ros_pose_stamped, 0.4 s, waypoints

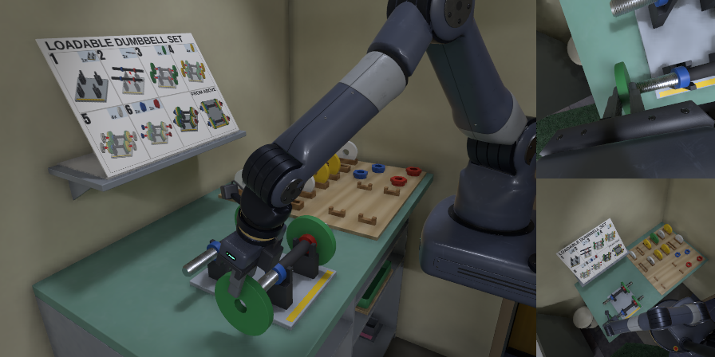R 371 470 122, 34 0 -94, 0 -100 -1, 15. Base. Camera 29 863 517, 53 -76 -37, -83 -56 -3
pose: {position: {x: 0.3706, y: 0.4703, z: 0.1217}, orientation: {x: -0.985, y: 0.001, z: -0.173, w: 0.002}}
gripper: {position: 0.0150}
base: {forward: 0.0000, left: 0.0000, turn_left: 0.000}

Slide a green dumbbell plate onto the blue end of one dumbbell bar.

pose: {position: {x: 0.3694, y: 0.4643, z: 0.1244}, orientation: {x: -0.985, y: 0.001, z: -0.173, w: 0.003}}
gripper: {position: 0.0000}
base: {forward: -0.0002, left: -0.0002, turn_left: 0.000}
